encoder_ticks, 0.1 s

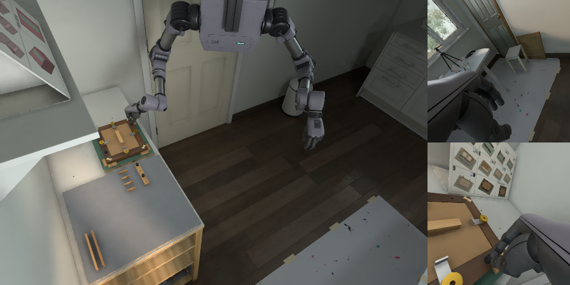R joints -34 22 104 -16 -97 130, 139 -506 72, -5 -12 -99, -50 -86 13, 0, tips 14 41 124, 21 49 125, 5 44 73, -11 40 65, -27 38 58. L joints -20 42 122 25 -59 24, 402 401 202, 1 -1 -100, -100 1 -1, 34, tips 15 -23 124, 23 -71 125, 5 -71 125, -11 -40 66, -27 -38 60. Torso joints 709. Base. Camera 1274 -168 1142, -67 9 -73, 4 100 8
1667,2303,3236,1868,941,3532,0,14,41,124,21,49,125,5,44,73,-11,40,65,-27,38,58,1816,2528,3437,2334,1372,2322,34,15,-23,124,23,-71,125,5,-71,125,-11,-40,66,-27,-38,60,709,0,0,2048

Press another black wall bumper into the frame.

1671,2296,3224,1862,951,3531,0,17,56,118,20,33,118,5,44,70,-11,40,62,-27,38,56,1815,2530,3437,2335,1374,2324,34,15,-23,124,23,-71,125,5,-71,124,-11,-40,66,-27,-38,59,709,0,0,2048
